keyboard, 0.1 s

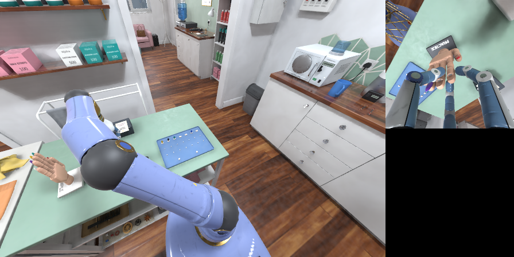R -382 500 377, 0 100 4, -60 -3 80, 24, tips 0 -19 146, 19 10 147, -17 10 147. Base. Camera 731, 0 72 69, 100 0 0

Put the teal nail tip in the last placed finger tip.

> r2 z2
